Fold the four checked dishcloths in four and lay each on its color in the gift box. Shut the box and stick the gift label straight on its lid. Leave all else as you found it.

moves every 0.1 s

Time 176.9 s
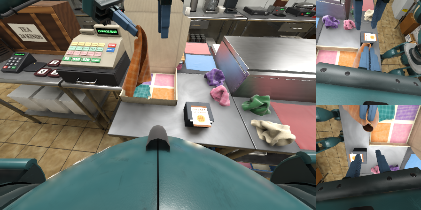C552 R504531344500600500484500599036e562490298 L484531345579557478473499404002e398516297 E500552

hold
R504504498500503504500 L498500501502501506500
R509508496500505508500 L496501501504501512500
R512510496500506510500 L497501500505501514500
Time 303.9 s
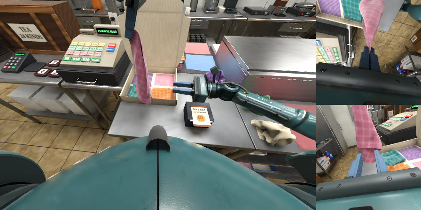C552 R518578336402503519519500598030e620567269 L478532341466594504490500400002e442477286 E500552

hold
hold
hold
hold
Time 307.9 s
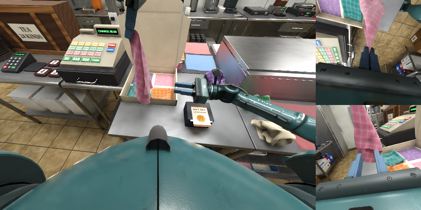C552 R519579336402501519519500598030e620568268 L478532341466594504490500400002e442477286 E500552

hold
hold
hold
hold
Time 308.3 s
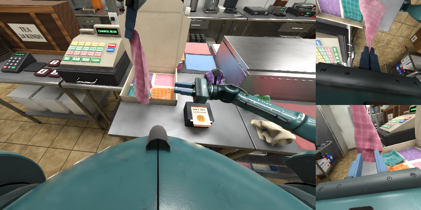C552 R519579336402501519519500598030e620568268 L478532341466594504490500400002e442477286 E500552

R497500499500502500503 L499501499500494500500
R495500499500505500500 L498501498500488500500
R493501499500506500495 L497501498500485500500
R493501499501505500500 L497500498500484500500
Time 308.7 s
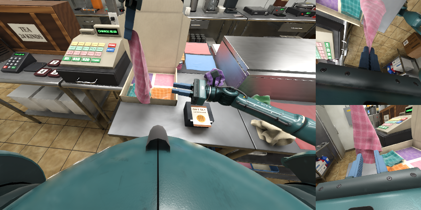C552 R516579335403501525525500597028e620569267 L477532340466594497508500400002e443477287 E500552

R493501499500505500500 L497501498500484500500
R493500499500505500500 L497501498500485500500e504500500
R493500499500505500500 L498500497500485500500
R492500499500505500500 L498499497500485500500
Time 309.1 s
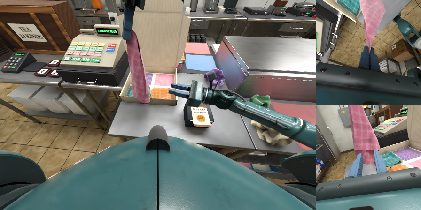C552 R513579335406501533533500594028e620571267 L476532339468594490531500405002e444478287 E500552

R492500500500505500500 L498500498500485500500e498504505
R493500500500505500500 L497501499500484500500
R494500499500505500500 L497501499500484500500e495504505
R493500499500505500500 L498500498500485500500
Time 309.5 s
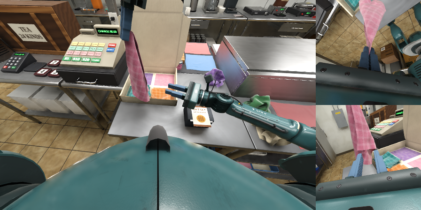C552 R510579335408501540540500592028e619573266 L475533338471594482552500415002e443479289 E500552

R493501499500505500500 L498500497500485500500
R493501499500505500500 L498500497500485500500
R493500499500506500500 L498500498500485500500e495503503
R493499498500506500500 L498500498500484500500e492506505
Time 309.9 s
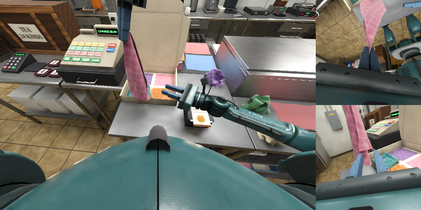C552 R507579334412501547547500588028e617575267 L474533337476594476570500429002e442480290 E500552

R493500499500505500500 L498501498500484500500
R492500499500505500500 L498501499500485500500
R493500499500505500500 L499501499500485500500
R493501499500505500500 L498501498500485500500e493502502
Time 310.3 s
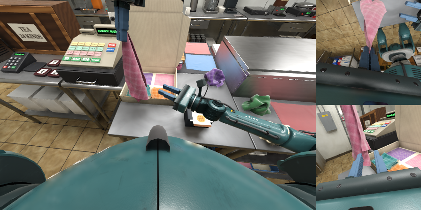C552 R504579334416501554554500584028e615577267 L473533336482594471585501447002e439481291 E500552

R493501499500505500500 L498501498500485500500e489504504
R493500499500505500500 L498500499500485500500
R493500499500505500500e491511500 L499500499500484500500
R493500499500505500500 L500501498500485500500e493502501
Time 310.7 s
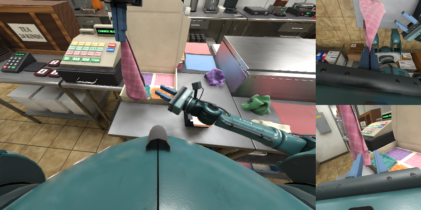C552 R501579333420501560560500580028e612581268 L472533335489594468595501469002e436482292 E500552

L500501499500491500500
L499500500
hold
hold
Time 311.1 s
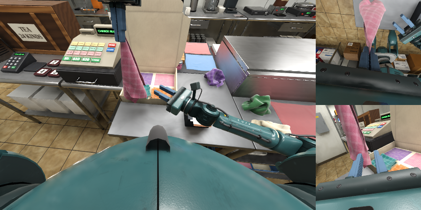C552 R500579333421500562562500579028e611583268 L472533335491594467596501473002e434483292 E500552

hold
hold
hold
hold
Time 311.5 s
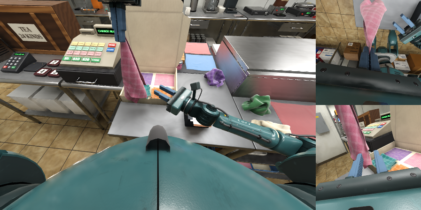C552 R500579333421501561561500579028e611583268 L472533335490594467596501473002e434483292 E500552

hold
hold
hold
hold
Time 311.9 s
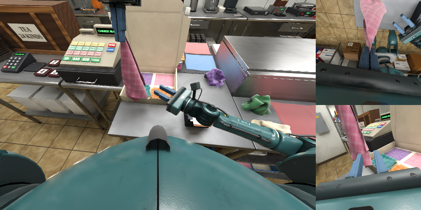C552 R500579333421501561561500579028e611583268 L472533335490594468596501473002e434483292 E500552

hold
hold
hold
hold
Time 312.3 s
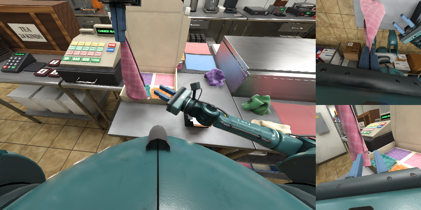C552 R500579333421501561561500579028e611583268 L472533335490594468596501473002e434483292 E500552

hold
hold
hold
hold
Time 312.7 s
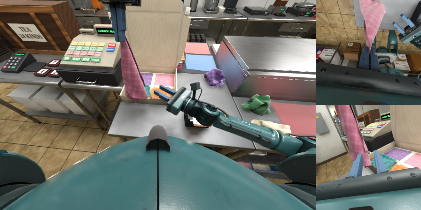C552 R500579333421501561561500579028e611583268 L472533335490594468596501473002e434483292 E500552

hold
hold
hold
hold
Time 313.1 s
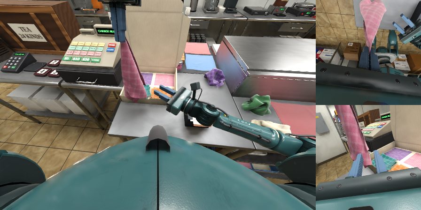C552 R500579333421501561561500579028e611583268 L472533335490594468596501473002e434483292 E500552

hold
hold
hold
hold
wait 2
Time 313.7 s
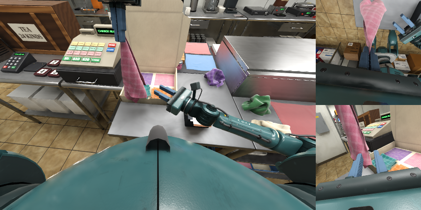C552 R500579333421501561561500579028e611583268 L472533335490594468596501473002e434483292 E500552

hold
hold
hold
hold
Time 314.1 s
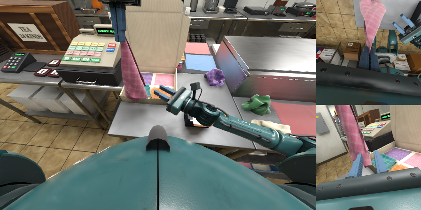C552 R500579333421501561561500579028e611583268 L472533335490594468596501473002e434483292 E500552

hold
hold
hold
hold
R494501503500500500490
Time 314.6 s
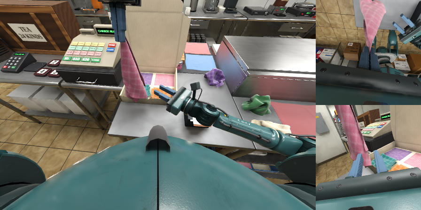C552 R500579333421501562562500579028e611583268 L472533335490594468596501473002e434483292 E500552

R488502506
R485502508
R486502509
R486502508
